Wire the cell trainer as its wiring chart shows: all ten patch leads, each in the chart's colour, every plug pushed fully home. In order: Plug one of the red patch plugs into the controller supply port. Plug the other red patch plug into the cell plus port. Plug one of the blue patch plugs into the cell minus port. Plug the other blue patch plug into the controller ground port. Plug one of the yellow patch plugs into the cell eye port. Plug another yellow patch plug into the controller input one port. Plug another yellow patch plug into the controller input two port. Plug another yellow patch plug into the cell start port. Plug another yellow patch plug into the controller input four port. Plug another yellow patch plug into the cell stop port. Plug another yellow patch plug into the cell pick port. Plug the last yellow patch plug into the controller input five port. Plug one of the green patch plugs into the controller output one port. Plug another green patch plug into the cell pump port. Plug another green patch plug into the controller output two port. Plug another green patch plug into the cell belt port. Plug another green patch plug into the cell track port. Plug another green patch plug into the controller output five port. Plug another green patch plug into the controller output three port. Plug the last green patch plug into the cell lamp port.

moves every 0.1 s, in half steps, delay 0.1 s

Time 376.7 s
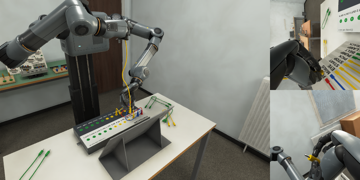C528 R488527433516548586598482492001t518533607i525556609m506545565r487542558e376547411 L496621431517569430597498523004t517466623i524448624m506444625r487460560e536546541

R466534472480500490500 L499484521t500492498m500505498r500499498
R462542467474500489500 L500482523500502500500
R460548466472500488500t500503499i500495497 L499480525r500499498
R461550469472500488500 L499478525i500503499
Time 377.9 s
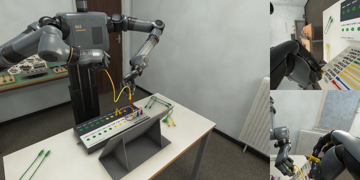C528 R467562414531583546590458514001t517533607i525555609m506545565r487542558e353555420 L495608445516568429598498520002t518465623i524449624m506444625r486458557e539534555

R479568485472494492500 L496470510499502502500
R481570488470494491500 L493472507
R487572494470492491500 L494470506500502500500e500476507
R491572499470492491500 L491468506
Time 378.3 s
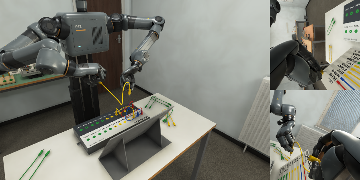C528 R463577410535589529586457527001t517533607i525555609m506545565r487542558e348560425 L494601447515568428598499519002t518465623i524449624m506444625r486458557e539529558

R501572503470490491500 L493468507
R506574506472488492500e499520513 L496468507500502500500
R511574509472488492500 L497470505
R515572514472490492500 L495470504
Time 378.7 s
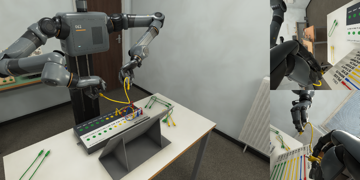C528 R464593410540591513580459544001t517533607i525555609m506545565r487542558e347565429 L493594449514568428598499518002t518465623i524449624m506444625r486458557e539523559

R517570518472490492500 L494470506500502500500
R519568519471488494500 L497468505
R519566519471488494500 L494468506
R519562519470488491500 L495468504
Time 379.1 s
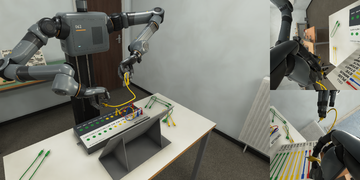C528 R468608414544590497573466559001t517533607i525555609m506545565r487542558e349571432 L492588450513568428599499517002t518465623i524449624m506444625r486458557e538515560

R518554520470488491500 L495468504500502500500
R520548521472488492500 L495468504
R523546524473486490500 L494468501
R525546525473484490500 L496468500
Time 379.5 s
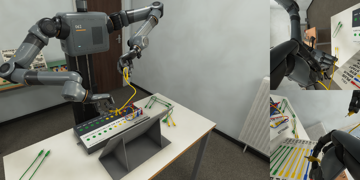C528 R472620418551584483565475572001t517533607i525555609m506545565r487542558e351576435 L491581451513568428599499516002t518465623i524449624m506444625r486458557e536507561

R530542528474484493500 L496470500500502500500t499492497
R534538533472486492500 L496470500
R533536534473486490500 L496468500e473432483
R532534536475484491500 L496468500
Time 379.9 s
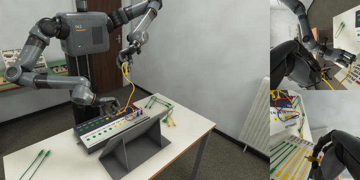C528 R480629424559576473554487583001t517533607i525555609m506545565r487542558e355581437 L490574450512568427599499515002t517465623i524450624m506444625r486458557e532495559

R528526534476486493500 L496472500500502500500e476458493
R525520532480488495500 L497476498
R519514526486492496500 L497482498
R516508517490494496500 L497488498
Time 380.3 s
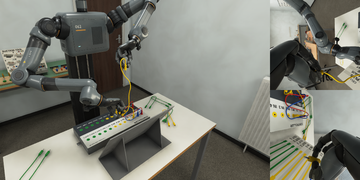C528 R486634431566568468545499589001t517533607i525555609m506545565r487542558e360585439 L489568450511568427599499515002t517465623i524450624m506444625r486458557e527484557

hold
R502500501498500499500
hold
R499500502 L499498502
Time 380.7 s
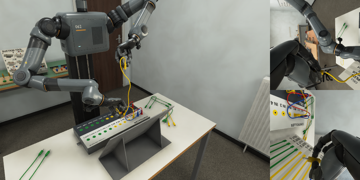C528 R487635433567566466544501590001t517533607i525555609m506545565r487542558e361586440 L489567450511568427599499515002t517465623i524450624m506444625r486458557e526483557

hold
hold
Ri500497498 L500500500
Rt501501500i500499500
Rt500499500i500501500
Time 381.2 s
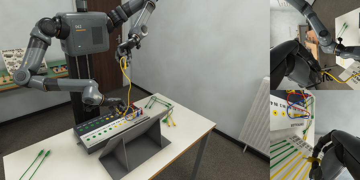C528 R487635433567566466544501590001t517533607i525555609m506545565r487542558e361586440 L489567450511568427599499515002t517465623i524450624m506444625r486458557e526483557

R500500500t500498500
Rt500498500i500502500
Rt500496500i501506500m500499502r500499502
Rt500491500i501512500m500499505r500499505
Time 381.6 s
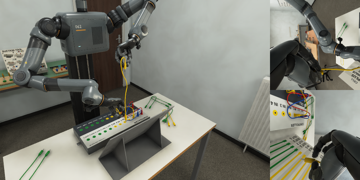C528 R487635433567566466544501590003t517531608i525556609m506545565r487542558e361586440 L489567450511568427599499515002t517465623i524450624m506444625r486458557e526483557

Rt500488501i501516500m500500506r500499505
Rt500490501m500500506r500499505
Rt501495500m500500505r500499504
hold
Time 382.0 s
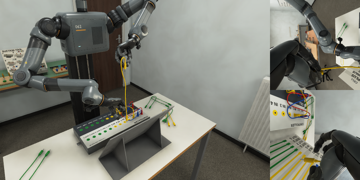C528 R487635433567566466544501590021t517520608i526572609m506544571r487541563e361586440 L489567450511568427599499515002t517465623i524450624m506444625r486458557e526483557

Rt500500499i500501500m500500502
R497500501r500500501
R487504506
R473506514
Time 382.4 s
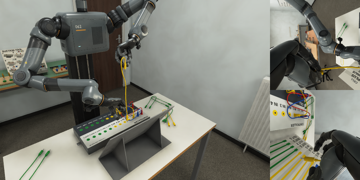C528 R487635433567566466544501590024t517519608i526574609m506544574r487540566e361586440 L489567450511568427599499515002t517465623i524450624m506444625r486458557e526483557

R460506523
R453504527
R449506530
R451506531
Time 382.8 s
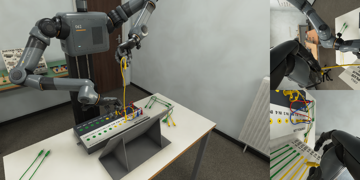C528 R479636437567566466544501590024t517519607i526574609m506544574r487540567e353585443 L489567450511568427599499514002t517465623i524450624m506444625r486458557e526483557

R451506531
R452506529
R458504523
R464504520
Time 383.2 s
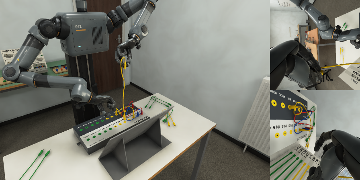C528 R468638444567566466544501590024t517519607i526574609m506544574r487540567e343582447 L489567450511568427599499514002t517465623i524450624m506444625r486458557e526483557

R472506515
R481504512
R490502505
hold
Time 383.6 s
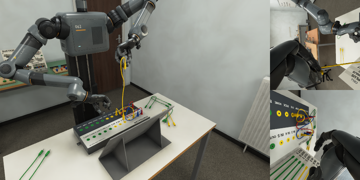C528 R462638447567566466544501590024t517519607i526574609m506544574r487540567e338579449 L489567450511568427599499514002t517465623i524450624m506444625r486458557e526483557

hold
hold
hold
R499500502 Lt498492498
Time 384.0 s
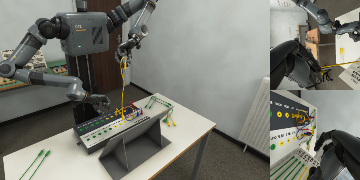C528 R462638447567566466544501590024t517519607i526574609m506544574r487540567e337579449 L489567450511568427599499514002t517465623i524450624m506444625r486458557e526483557

Ri500501501
Rt500497506i500506508m500500508
Rt500487514i501517515m500507528
Rt500475515i502526513m500533545
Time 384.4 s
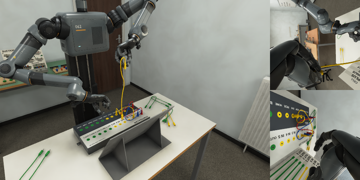C528 R461638447567566466544501590025t517518609i527576612m506544576r487540567e337579449 L489567450511568427599499515002t516465623i524450624m506443625r486458557e526483557

Rt500474508i502521506m500557539
Rm500547521
Rt500492498i501505499m500530503
Rm500515500
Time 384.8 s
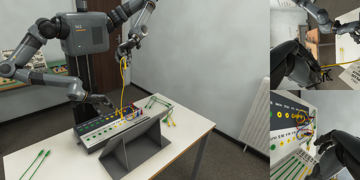C528 R461638447567566466544501590091t517491623i529603624m506593625r487540567e337579450 L489567450511568427599499515002t516465623i524450624m506443625r486458557e526483557

Lt501491497i500502499
Rm500504500
hold
hold
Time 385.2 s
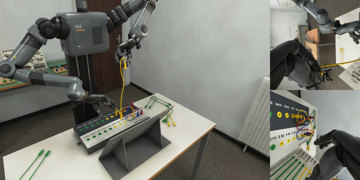C528 R461638447567566466544501590096t517488622i529605624m506607625r487540567e337579450 L489567450511568427599499515001t517465623i524450623m506443625r486458557e526483557

hold
hold
hold
hold
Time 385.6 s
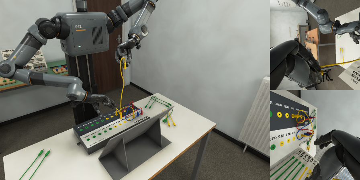C528 R461638447567566466544501590096t517488622i529605624m506607625r487540567e337579449 L489567450511568427599499515001t517465623i524450623m506443625r486458557e526483557

hold
hold
hold
hold
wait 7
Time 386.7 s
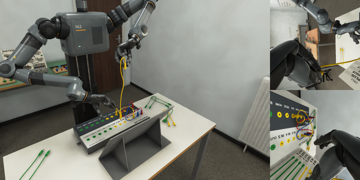C528 R461638447567566466544501590096t517488622i529605624m506607625r487540567e337579449 L489567450511568427599499515001t517465623i524450623m506443625r486458557e526483557

hold
hold
hold
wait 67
R512502496499498502500t500509502i500497501m500497500
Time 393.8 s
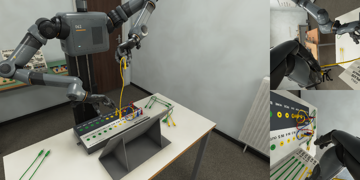C528 R461638447567566466544501590096t517488622i529605624m506607625r487540567e337579449 L489567450511568427599499515001t517465623i524450623m506443625r486458557e526483557

R526504488t500515502i499491501m500491500e524518499
R537504483499500502500t500516501i499489500m500488500
R543504480500500504500t500511500i499490500m500488500
R548502480t500510500i499491500m500488500
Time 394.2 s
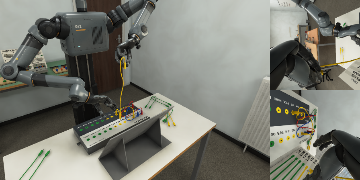C528 R466639445567566467543502590079t517501624i528595625m506599625r487540567e342582449 L489567450511568427599499514001t517465623i524450623m506443625r486458557e526483557

R546502479t500512500i499489500m500488500
R539502482t500514500i499490500m500488500
R533500485i499490500m500488500
R523498489t500502500i499490500m500490500
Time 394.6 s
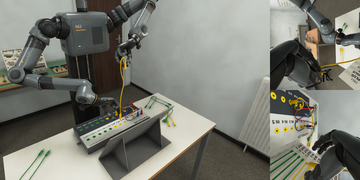C528 R476640441566568467543503590052t517515624i527583625m506583625r487540567e351585445 L489567450511568427599499515001t517465623i524450623m506443625r486458557e526483557

R516498493t500502500i500495500m500495500
R509500496t500499500m500499500
Rt500505499i500497499m500498499r500500498
Rt500500499i500498500m500499500r500500501
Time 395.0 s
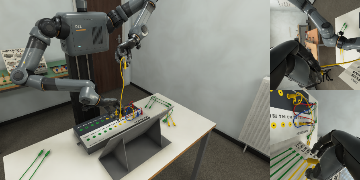C528 R480640439566568467543503590039t517519624i526575625m506575625r487540567e355586444 L489567450511568427599499515001t517465623i524450623m506443625r486458557e526483557

Rt500504499i500496499m500497499r500500499
Rt500499500i500501500m500499500r500500501
Ri500501500
Rm500501501
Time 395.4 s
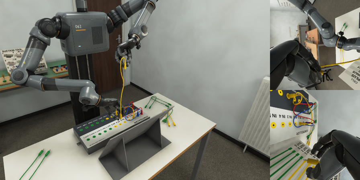C528 R480640439566567467543503590034t517522623i526572624m506572624r487540566e355586444 L489567450511568427599499515001t517465623i524450623m506443625r486458557e526483557

Rt500501500i500497500m500498500
Rt500504500i500495500m500495500
hold
Rt500504500i500495500m500495500
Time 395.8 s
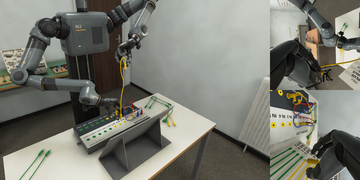C528 R480640439566567467543503590032t517522623i526571625m506571624r487540567e355586444 L489567450511568427599499514001t517465623i524450623m506443625r486458557e526483557

Rt500503500i500495500m500495500
Rt500503500i500495500
Rt500503500i500495500m500495500
Rt500503500i500495500m500495500
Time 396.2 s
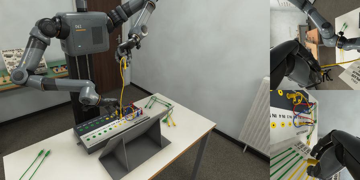C528 R480640439566567467543503590022t517526623i525565625m506565624r487540567e355586444 L489567450511568427599499514001t517465623i524450623m506443625r486458557e526483557

Rt500503500i500495500m500495500
Rt500503500i500495500m500495500
Rt500504500i499495500m500495500
Rt500504500i499495500m500495500
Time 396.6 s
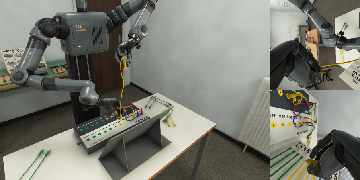C528 R480640439566567467543503590013t517530623i525559625m506559624r487540567e355586444 L489567450511568427599499514001t517465623i524450623m506443625r486458557e526483557

Rt500504500i499494500m500495500
Rt500499500i499494500m500500499
Rt500503499i500497499m500498499
Rt500509498i500496498m500495498r500500498
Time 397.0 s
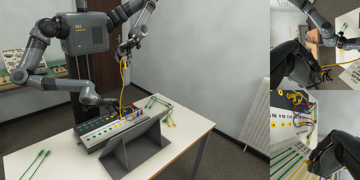C528 R480640439566567467543503590007t517531624i524554626m506555625r487540567e355586444 L489567450511568427599499514001t517465623i524450623m506443625r486458557e526483557

Rt501511498i500496498r500500497
Rt501509498
Rr500500497
Rr500500497
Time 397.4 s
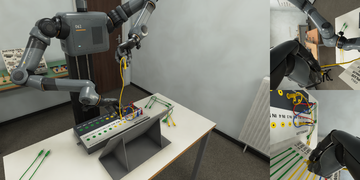C528 R480640439566567467543503590005t517532624i524552625m506555625r487540564e355586444 L489567450511568427599499514001t517465623i524450623m506443625r486458557e526483557

Rr500500497
hold
Rr500501497
hold
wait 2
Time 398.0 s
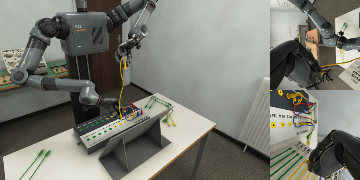C528 R480640439566567467543503590005t517532624i524552625m506555625r487541559e355586444 L489567450511568427599499515001t517465623i524450623m506443625r486458557e526483557

R502500508501500503500 L507512511e508516514
R504500517 L516524524
R508500526501498503500 L524534538500498500500e515534537
R511500532501498506500 L527540545
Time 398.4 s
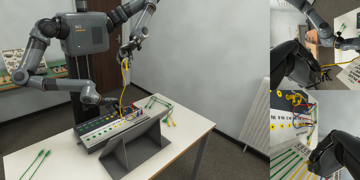C528 R481640441565568467543503590005t517532624i524552625m506555625r487541559e356587445 L491570453512568427599499515001t517465623i524450623m506443625r486458557e527486559

R512502533501498506500 L527542547500498500500e511542547
R511500532502498504500 L527542547500498500500e509552555
R509502531503498507500 L527546547
R511502532503498507500 L524546545500498500500
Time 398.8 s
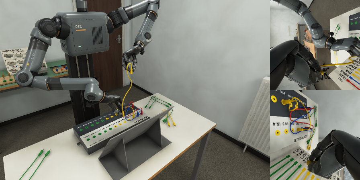C528 R483640448563571469541503591005t517532624i524552625m506555625r487541559e358589447 L497580464513567427599499517001t517465623i524450623m506443625r486458557e530495570

R511502532501498506500 L524546545
R511502532502498504500 L523546547
R511504532504498505500 L522544549502498501500
R511504532503498507500 L521542550e488530542
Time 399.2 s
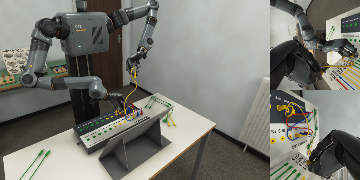C528 R485641456560575471540503592005t517532624i524552625m506555625r487541559e362592449 L502590474514567427598499518001t517465623i524450623m506443625r486458557e529503580

R510506534501498506500 L521544550500498500500
R510506534501498503500 L519546549500498500500
R507508530501498503500 L517544548500496500500e487516529
R506510529 L517542548
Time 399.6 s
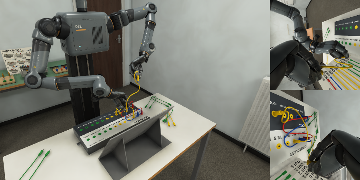C528 R488642463558577473538504592005t517532624i524552625m506555625r487541559e365594452 L507599485515567428598499519001t517465623i524450623m506443625r486458557e527508588

R506516529500498500500e507512523 L515542549502494501500
R506516529 L513540548500494500500
R506518529 L510542553501494498500
R506522529500498500500 L510544556501494498500
